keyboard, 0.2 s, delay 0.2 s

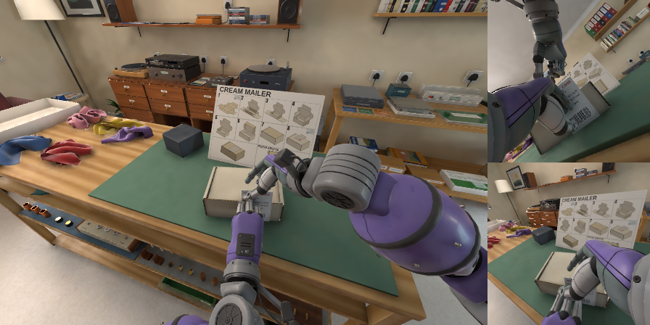R 11 308 301, -64 76 6, 10 0 100, 23, tips 15 21 125, 15 73 125, 6 44 75, -9 40 66. L 20 402 282, 2 61 79, -9 79 -61, 23, tips 15 -28 124, 21 -65 125, 4 -66 125, -12 -66 122. Base. Head 0 38. Camera 1292, 0 62 79, 100 0 0

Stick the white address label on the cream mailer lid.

R> d8 l3 x1
